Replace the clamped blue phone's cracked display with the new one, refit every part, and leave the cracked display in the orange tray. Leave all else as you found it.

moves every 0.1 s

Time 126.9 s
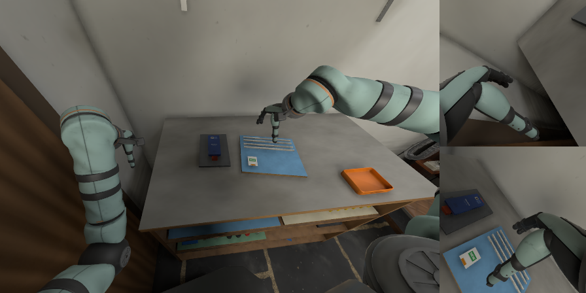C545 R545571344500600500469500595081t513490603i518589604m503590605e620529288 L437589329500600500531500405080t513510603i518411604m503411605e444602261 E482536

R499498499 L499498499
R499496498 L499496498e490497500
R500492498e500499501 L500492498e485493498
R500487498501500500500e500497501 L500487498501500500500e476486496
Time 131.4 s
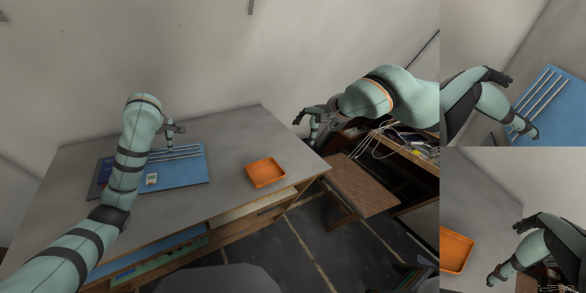C546 R575571334500600500495500600081t513490603i518589604m503590605e632532260 L467588347500600500505500400080t513510603i518411604m503411605e437597283 E498539

E553510
hold
hold
hold
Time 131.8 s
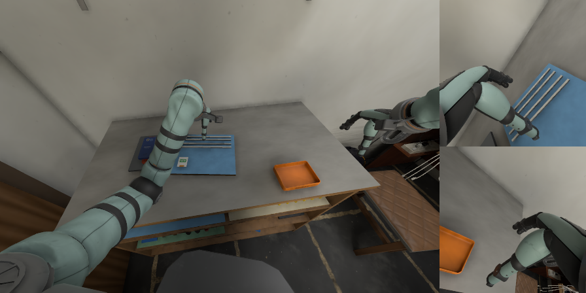C548 R592570320500600500513500599081t513490603i518589604m503590605e636532237 L489588352500600500487500401080t513510603i518411604m503411605e448597294 E508541

hold
hold
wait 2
L498500499499502501500
L496505500498508504500
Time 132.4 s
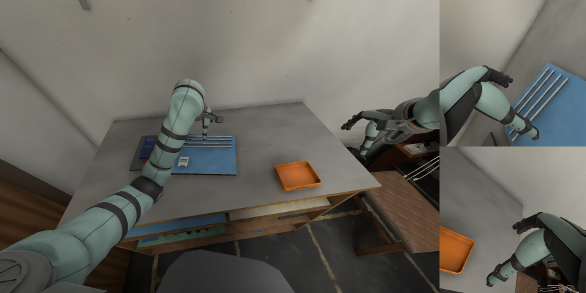C548 R593570319500600500513500599081t513490603i518589604m503590605e636532237 L489588352498600499484499401080t513510603i518411604m503411605e448597295 E508541

L492510500496516508500e480493506
L485516500493524511500e469488508
L477520501490530512500e462485508
L469523500487534512500e457480508
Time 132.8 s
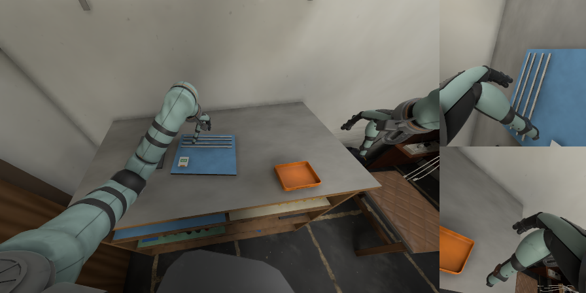C548 R593570320500600500513500599081t513490603i518589604m503590605e636532237 L482597352479597491449482416080t513510603i518411604m503411605e435593297 E508541

L460522498485537510500e452475506
L450517497484537505500e448470502
L443511497484534499500e447465497
L439503497486530494500e449462492
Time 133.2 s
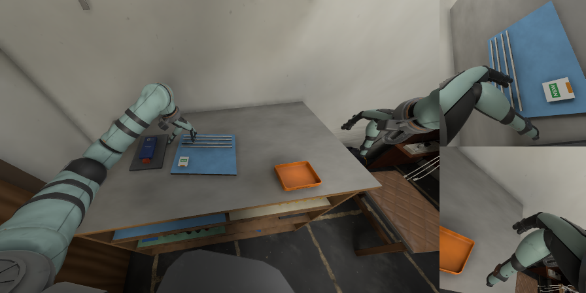C548 R593570319500600500513500599081t513490603i518589604m503590605e636532237 L459604351467593484415464461080t513510603i518411604m503411605e413580297 E508541

L439495497490525489500e453461488
L442488499495520484500e459462485
L447482501500514483500e466465483
L452479503505509484500e472467483
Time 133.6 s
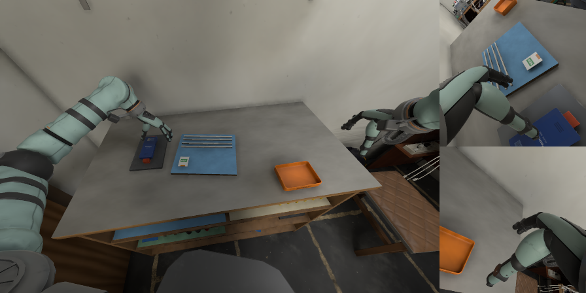C548 R593570319500600500513500599081t513490603i518589604m503590605e636532237 L436599351485598488402484487080t513510603i518411604m503410605e394563290 E508541

L459479504508505486500e478472484
L466480504508502490500e484478486
L476485503507501493500e490485491
L487491501504501496500e496492496
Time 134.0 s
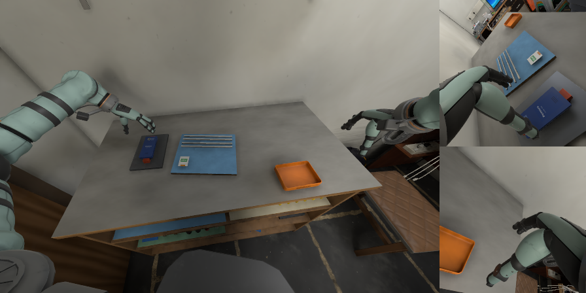C548 R593570319500600500513500599081t513490603i518589604m503590605e636532237 L423592353500600499401500490080t513510603i518411604m503410605e386553283 E508541

L495495500
hold
hold
hold
hold
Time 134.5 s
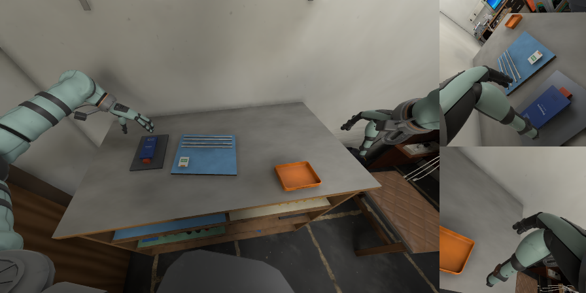C548 R593570320500600500513500599081t513490603i518589604m503590605e636532237 L422592354500600499400500490080t513510603i518411604m503410605e386552283 E508541

hold
L500498498
L501497497
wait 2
L500499499
hold
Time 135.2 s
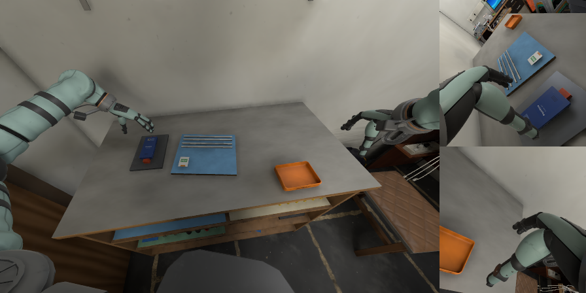C548 R593570320500600500513500599081t513490603i518589604m503590605e636532237 L422591353500600499400500490080t513510603i518411604m503410605e385552283 E508541

R504499498 L500502499501500500500t500495501i500505501m500506500
R510499496 L500508499t500490501i500510501m500511500
R520498494 L500514499t500487503i500509502m500506500
R530498492 L500518499t500498500i500501500m500501500
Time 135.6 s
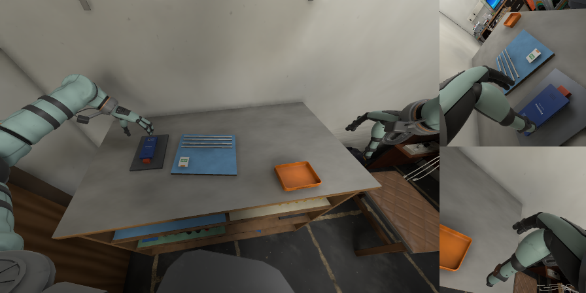C548 R598570319500600500513500599081t513490603i518589604m503590605e636530233 L422595353500600500400500490070t513502605i518420606m503419605e385554283 E508541

R537499490 L500520499t500498500i500501500m500501500
R540499489 L501520499t500482500i500512501m500508500
R539498490 L500519499t500501499i500500499m500502500
R535498491 L500515499t500496500i500503500m500503500
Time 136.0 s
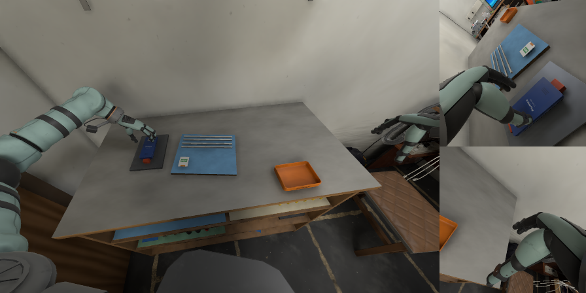C548 R615570315500600501513499599081t513490603i518589604m503590605e635524221 L422605354500600500400500490055t513492606i518426606m504423605e386559283 E508541

R528499492 L500509499t500508499i500495499m500498500
R520499494 L500503499m500499500
R511498496
R504499498 L500498499
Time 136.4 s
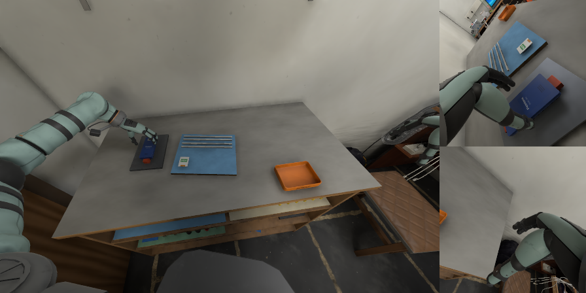C548 R624570313500600501513500599081t513490603i518589604m503590605e634520216 L422608353500600500400500490065t513499605i518421606m504421605e386561283 E508541

R501499499
hold
hold
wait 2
R499498497
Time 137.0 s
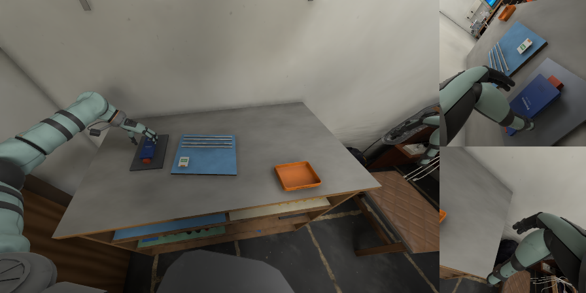C548 R624570313500600500513500599081t513490603i518589604m503590605e634521217 L422608354500600500400500490066t513500605i518421606m504421605e386560283 E508541

hold
hold
hold
L501504500
L503509501
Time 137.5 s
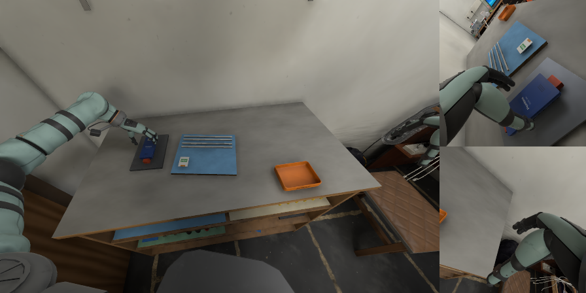C548 R624570312500600500513500599081t513490603i518589604m503590605e634520216 L422609354500600500400500490066t513500605i518421606m504421605e387561283 E508541

L502512501
L500513500
L500511499500499500500
L500507498
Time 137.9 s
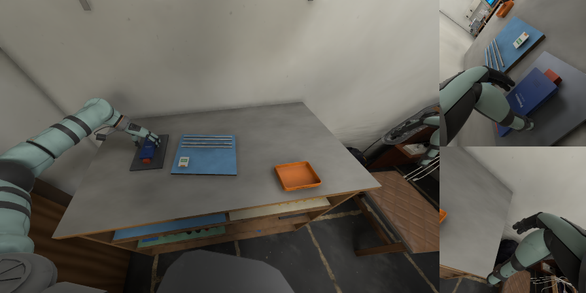C548 R624570312500600500513500599081t513490603i518589604m503590605e634520216 L423614354500600500401500490066t513500605i518421606m504421605e388564283 E508541

L500503498
hold
hold
Lt500498500i500502500m500503500
Lt500493500i500507500m500508500
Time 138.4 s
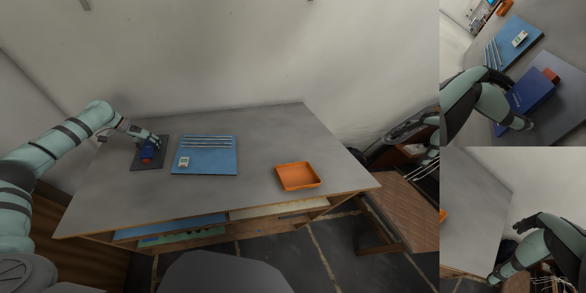C548 R624570312500600500514500599081t513490603i518589604m503590605e634520216 L423616354500600500401500490065t513499605i518422606m504422605e388565283 E508541

Lt500489500i500511500m500512500
Lt500490500i500511500m500512500
Lt500490500i500511500m500510500
Lt500494499i500503499m500502499
